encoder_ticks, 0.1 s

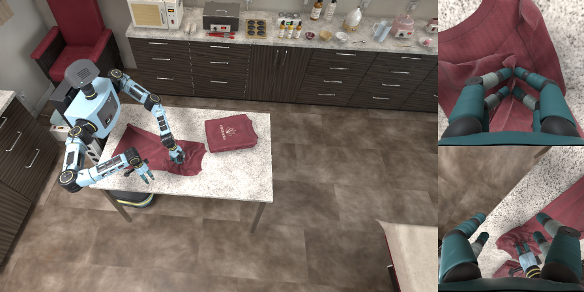R joints 96 76 -89 116 -85 90 79, 428 -307 211, 5 7 -100, -78 63 0, 81, tips 19 -48 131, 19 49 131, -19 48 132, -19 -48 131. L joints 63 -6 -75 56 -133 79 -55, 549 -80 40, 25 -4 -97, -42 -90 -7, 1, tips 19 11 129, 19 -6 128, -19 -8 129, -19 9 129. Torso joints 703. Base. Camera 959 -919 1540, -10 55 -83, 98 19 1
3138,2911,1036,3368,1082,3076,2949,81,19,-48,131,19,49,131,-19,48,132,-19,-48,131,2770,1976,1189,2681,540,2946,1419,1,19,11,129,19,-6,128,-19,-8,129,-19,9,129,703,0,0,2048

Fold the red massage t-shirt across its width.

3138,2911,1036,3368,1082,3076,2949,81,19,-48,131,19,48,131,-19,47,132,-19,-49,131,2772,1962,1188,2663,539,2941,1418,27,19,24,131,19,-24,131,-19,-24,131,-19,24,131,703,0,0,2048
